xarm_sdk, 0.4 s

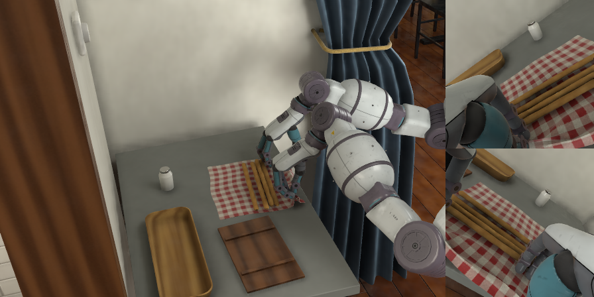R 687 -306 873, 0 -1 -100, 96 27 0, 52, tips 22 22 153, 30 94 155, 6 94 154. L 662 -114 889, 0 0 -100, -96 -27 0, 0, tips 22 -49 154, 31 -64 155, 5 -58 153. Base. Camera 653 1311 1912, 11 -85 -52, -99 -8 -9
right.set_servo_cartesian([686.7, -305.6, 872.6, -179.9, 0.3, 105.8])
right.set_gripper_position(370)
right.move_thumb(21.6, 22.2, 153.0)
right.move_index(30.0, 94.3, 154.7)
right.move_middle(5.6, 94.5, 154.2)
left.set_servo_cartesian([662.1, -113.5, 888.6, 179.9, 0.3, -74.4])
left.set_gripper_position(0)
left.move_thumb(21.8, -49.4, 153.7)
left.move_index(30.5, -64.4, 155.5)
left.move_middle(5.4, -58.2, 153.2)
base.move(0.0, 0.0, 0.0)

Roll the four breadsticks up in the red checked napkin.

right.set_servo_cartesian([687.8, -305.1, 865.4, -180.0, 0.4, 105.8])
right.set_gripper_position(371)
right.move_thumb(21.7, 22.0, 153.0)
right.move_index(30.0, 94.4, 154.7)
right.move_middle(5.7, 93.8, 154.1)
left.set_servo_cartesian([662.1, -113.5, 889.0, 179.9, 0.3, -74.4])
left.set_gripper_position(2)
left.move_thumb(25.0, -81.4, 139.4)
left.move_index(28.2, -40.4, 144.6)
left.move_middle(6.7, -50.5, 148.7)
